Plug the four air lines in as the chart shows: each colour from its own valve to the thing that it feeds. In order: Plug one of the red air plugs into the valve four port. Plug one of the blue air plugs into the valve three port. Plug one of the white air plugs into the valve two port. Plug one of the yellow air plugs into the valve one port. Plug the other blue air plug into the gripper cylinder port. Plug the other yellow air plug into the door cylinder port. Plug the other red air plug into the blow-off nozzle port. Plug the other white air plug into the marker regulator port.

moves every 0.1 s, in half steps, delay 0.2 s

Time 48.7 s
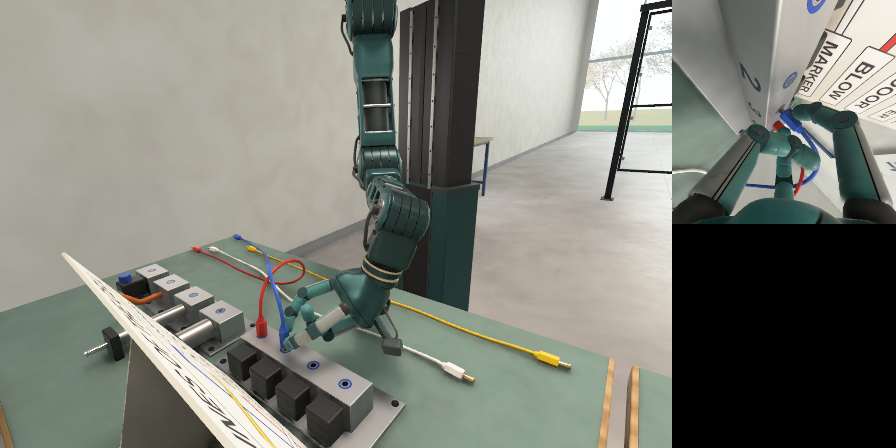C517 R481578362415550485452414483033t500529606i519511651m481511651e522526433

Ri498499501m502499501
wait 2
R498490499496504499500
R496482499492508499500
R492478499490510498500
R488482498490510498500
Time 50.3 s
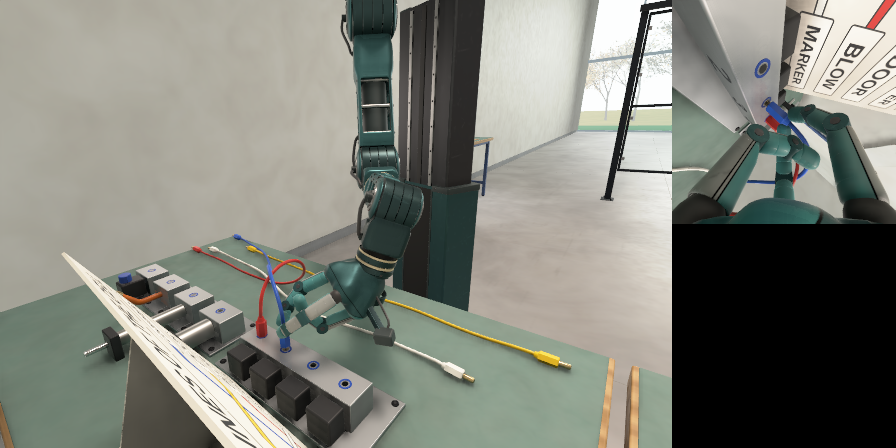C517 R479574361414550488450414493021t500529606i511506652m488507652e521526433

hold
Rt500500498m513493493
hold
hold
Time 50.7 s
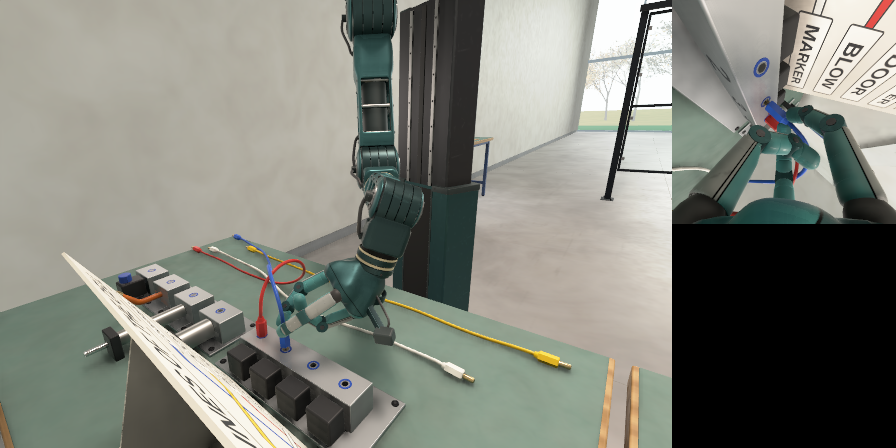C517 R479573361414550488450414493019t500529605i510506652m489506652e521526433

R498504499
R499506497
R501510498
R500514500
R500518500
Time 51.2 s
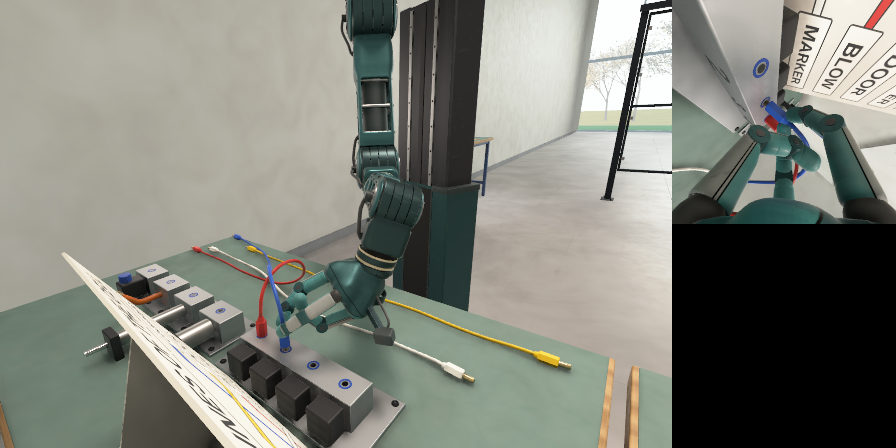C517 R479574361414550488451413493020t500529604i510506652m489506652e521526433

R500520500
R500520500
R500520500
R500516500
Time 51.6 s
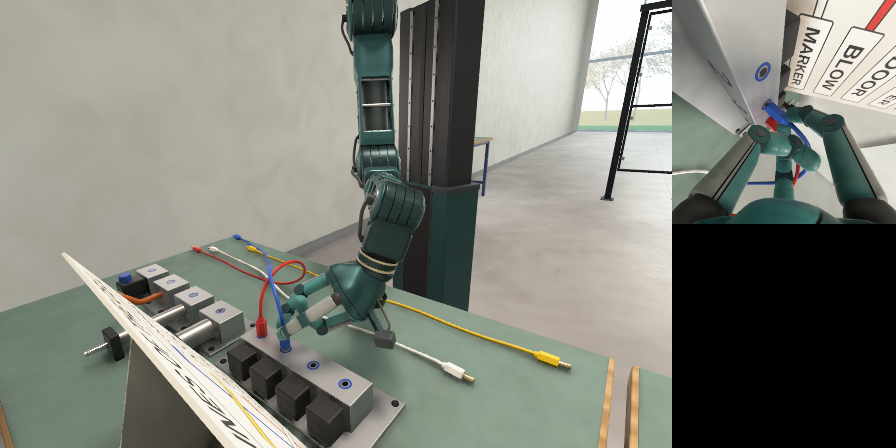C517 R479575361414550487451413493020t500529604i510506652m489507652e521526432

R499516502
hold
hold
R497510501t500500501
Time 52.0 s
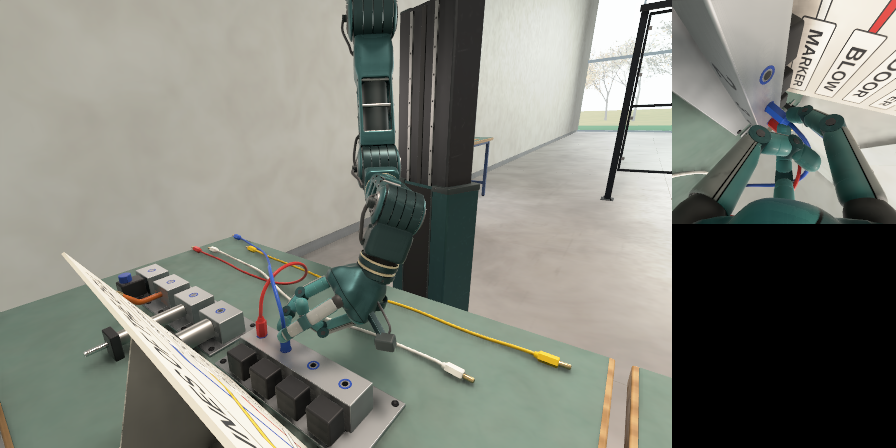C517 R479575361414549487451413493020t500529604i510506652m488507652e521526432

R497502501
R497498501t500500502
R498496499
R500494500
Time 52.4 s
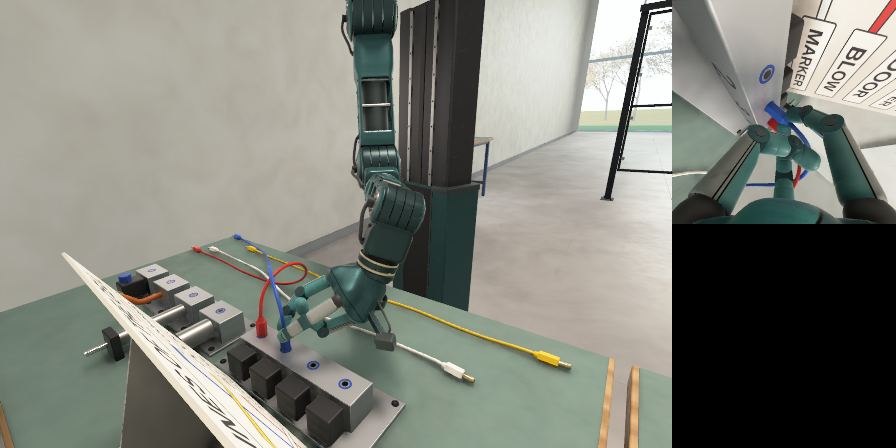C517 R479575361414550487451413493020t500529605i510506652m489506652e521526433

hold
hold
hold
hold
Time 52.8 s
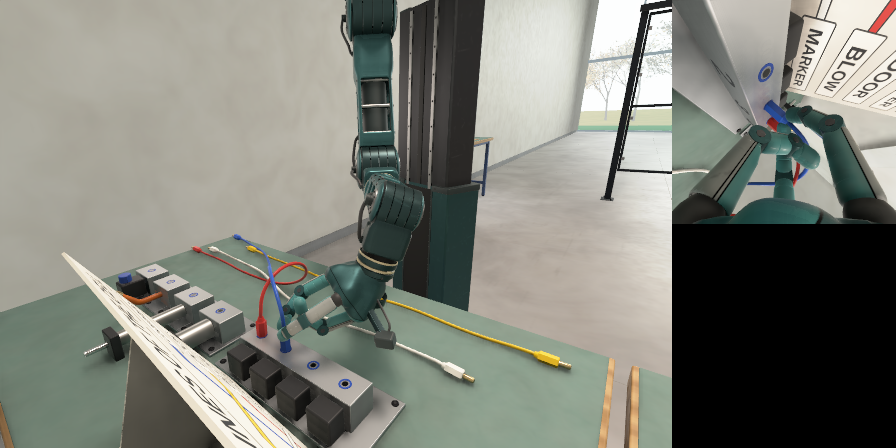C517 R479575361415551488450414492019t500529607i510506652m489506652e521526433

R500494500
R500492500
hold
hold
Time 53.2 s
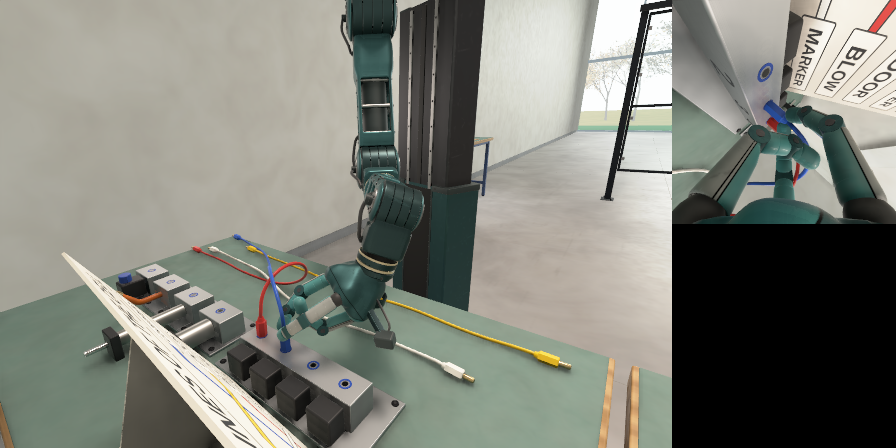C517 R479574361415551488450414492019t500529607i510505652m489506652e521526433

hold
Ri499500499m501499498
Rt500500498i508505499m492505499
Rt500500497
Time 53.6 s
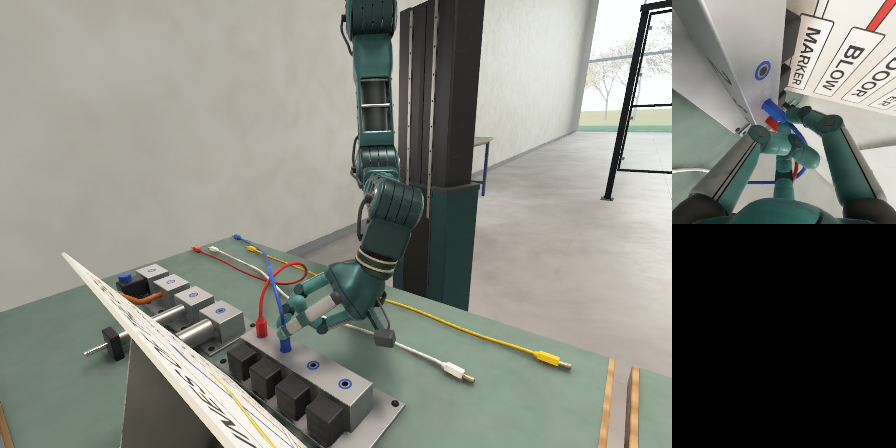C517 R479574361415551488450414492018t500529607i509505652m490506652e521526433

Ri508505499m492505499
Ri509505501m491505501
Rt500500501m495503502
Ri504502501
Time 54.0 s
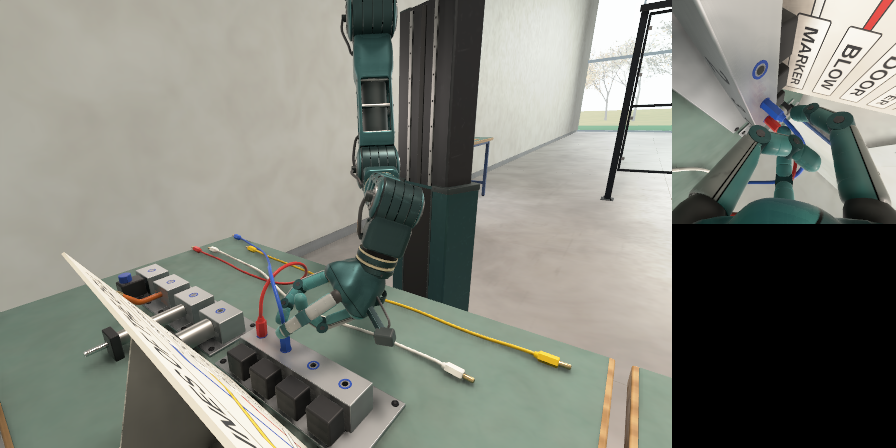C517 R479573361414550488450414493030t500529604i517510651m482511651e521526433

Rt500500502
Rt500500502
hold
hold
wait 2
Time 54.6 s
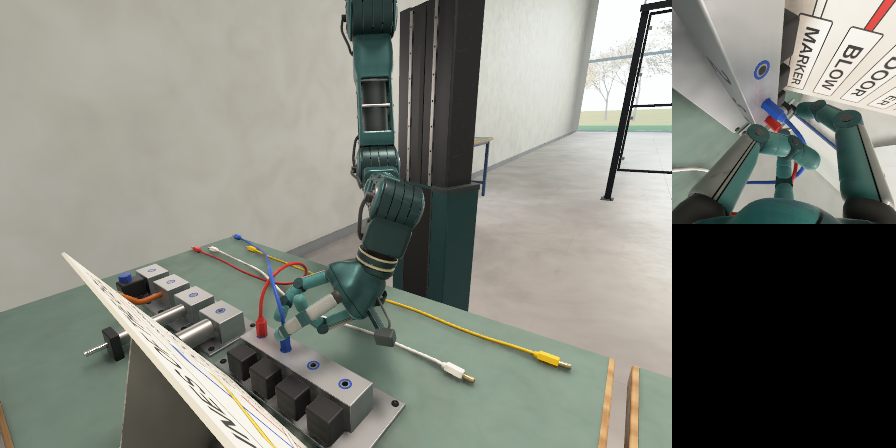C517 R479574361415550488450414492038t500530606i522513652m477513653e521526433

R500502500
R500504500
hold
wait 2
R518496503
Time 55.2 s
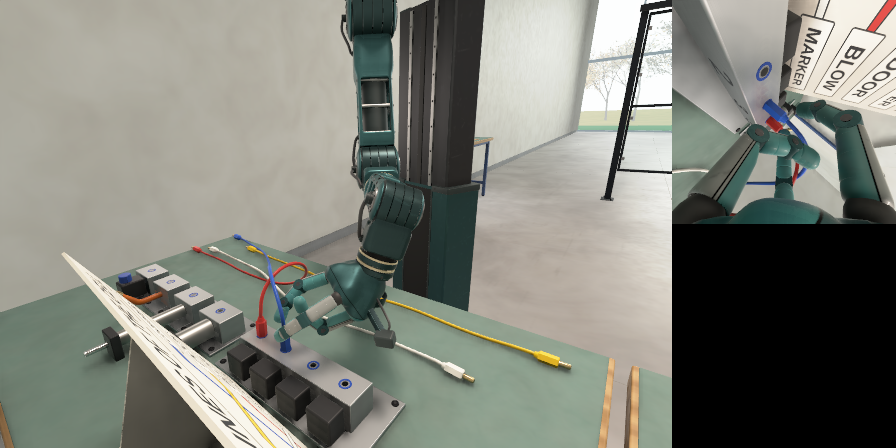C517 R479574361415550488450414492038t500529607i522513652m477513653e521526433

R540492506499502497500
R563488509494506487500
R575486511490514475500
R575484511487520461500
R567486508483522453500
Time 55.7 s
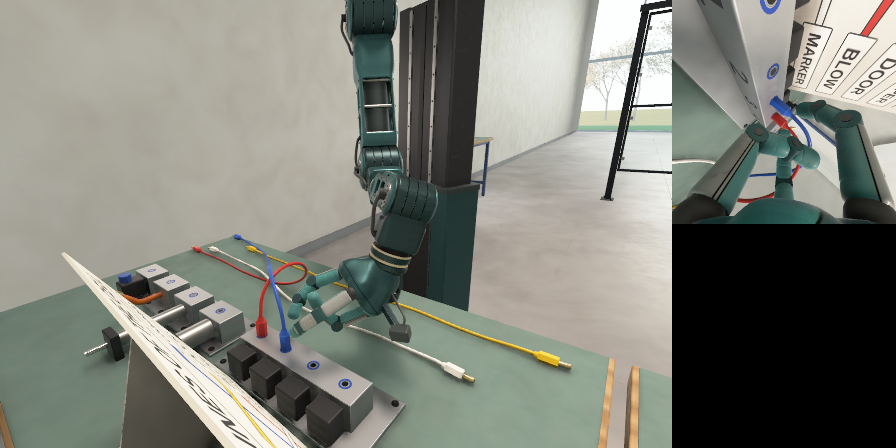C517 R488572362417555489445417496038t500529607i522513652m477513653e524527434

R557488506480524450500
R551490506481524448500
R547490507481524448500
R545492506483524449500
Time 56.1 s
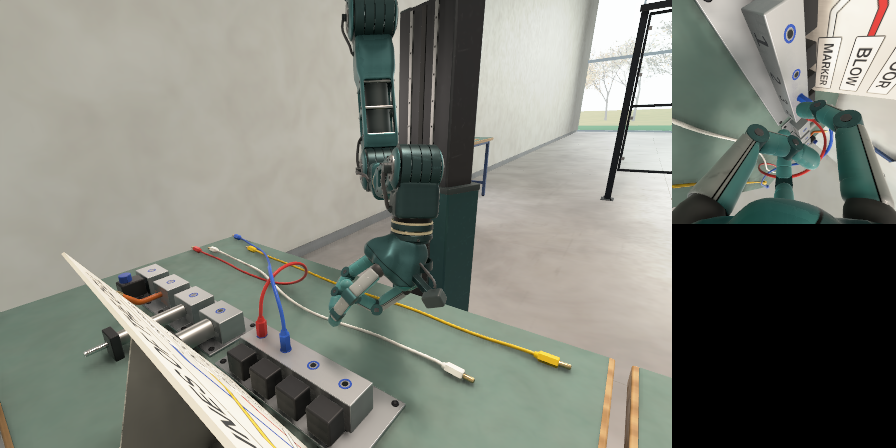C517 R503570364437578492422439516038t500530606i522513652m477513653e523528436

R545494506483524449500
R543494505483524449500
R541496505483524449500
R539498504483524449500
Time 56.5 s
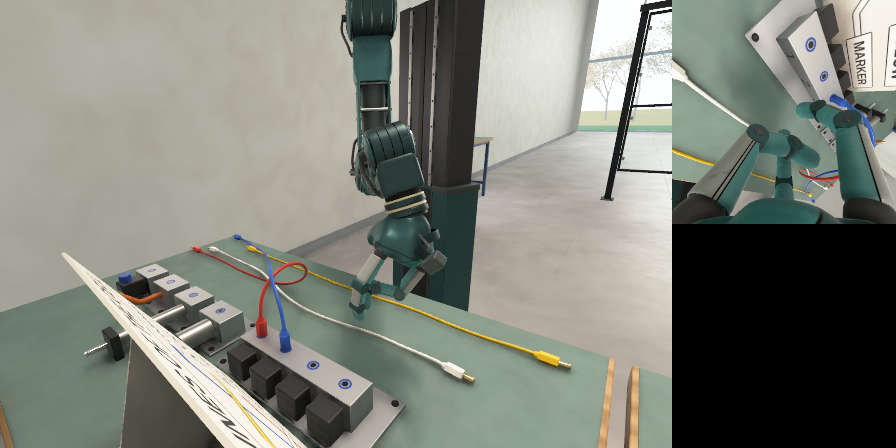C517 R514569365472595488410478538037t500529607i522513652m477513653e520529442

R539500504482524451500
R539502504482524451500
R542508501483524449500
R545514500483524449500
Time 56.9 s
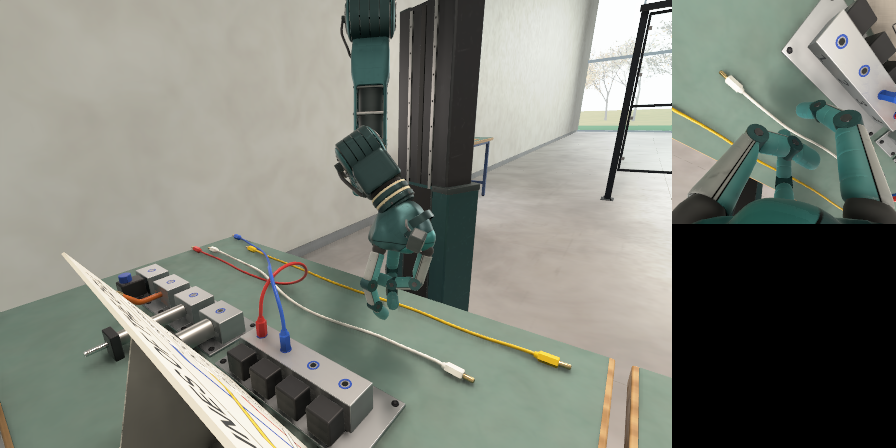C517 R522569366500598480415511552038t500530606i522513652m477513653e519531450

R544522495483522453500
R542532490487518461500
R533538487492512476500
R523538485
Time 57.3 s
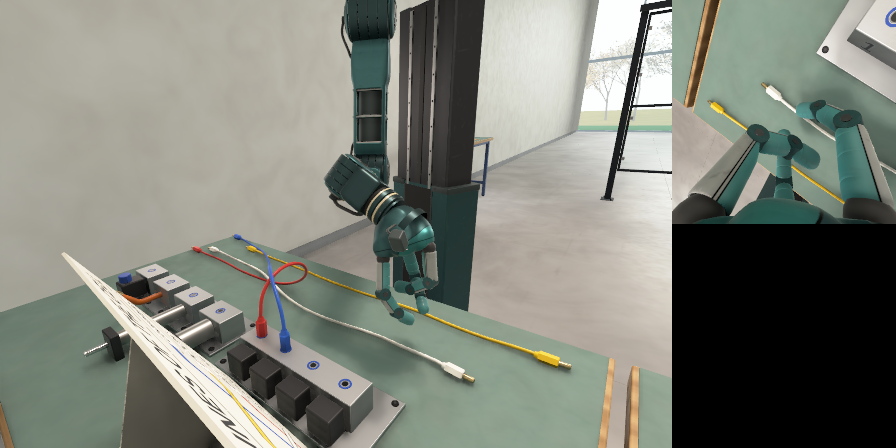C517 R533573364531589466436546562038t500529607i522513652m477513653e520533459

R511526489499502497500
hold
R500502500
hold
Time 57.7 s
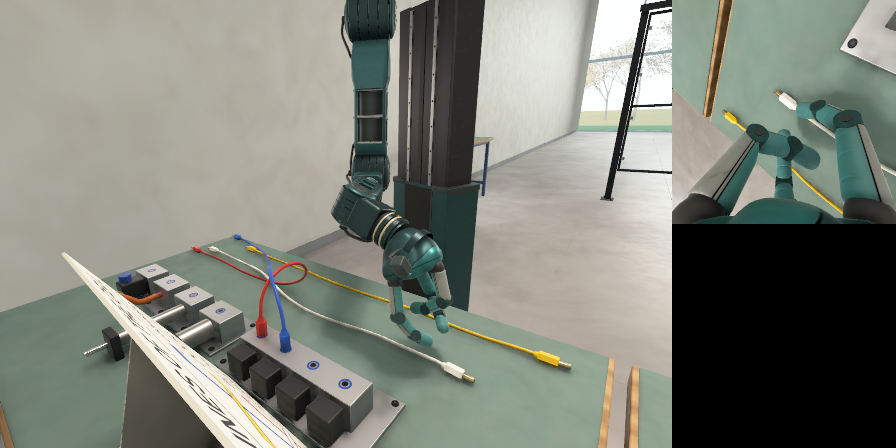C517 R537578362534587464441550563038t500529607i522513652m477513653e520533458

hold
R507514494
R512530485500498500500
R518542479
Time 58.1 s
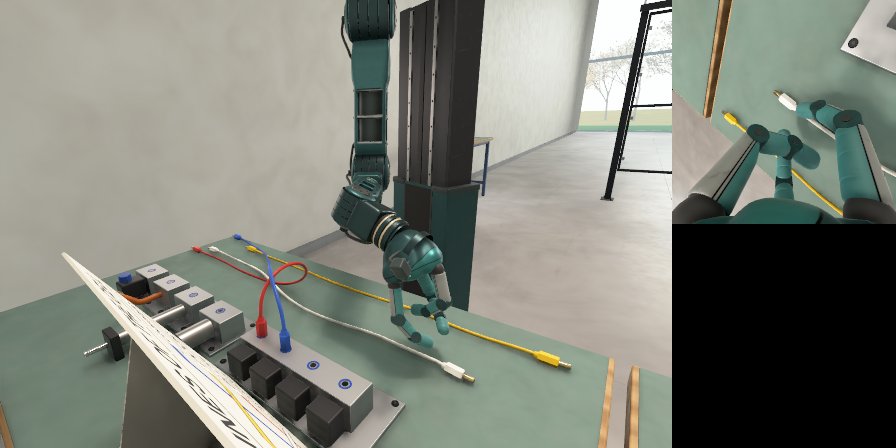C517 R537579362534587464441550563038t500530606i522513652m477513653e520533458

R519546477
R515538482
R510526491
R504512495
